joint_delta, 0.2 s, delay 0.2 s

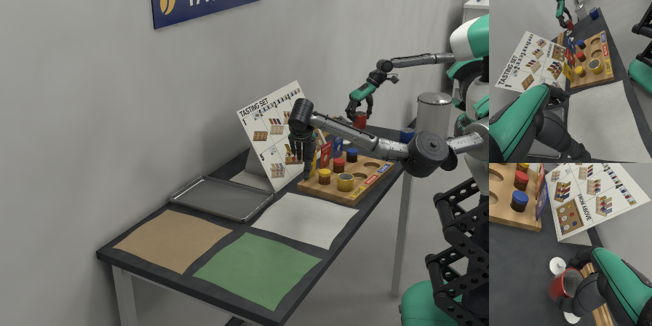R joints 83 104 -78 118 103 -49 -20, 426 -397 921, 1 -1 -100, 87 49 0, 48, tips 16 15 124, 24 76 125, 7 78 125, -10 42 56, -22 42 51. L joints 91 39 -48 48 98 -107 -76, 595 307 1022, 0 0 -100, 0 100 0, 96, tips 15 12 123, 21 -106 124, 4 -106 125, -13 -107 122, -28 -104 102. Torso joints 210. Base. Camera 523 1688 1676, 16 -89 -42, -99 -17 -3

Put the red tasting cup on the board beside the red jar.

R499511503598556483398485t501521496i499490498m500488497r500500500l500500500
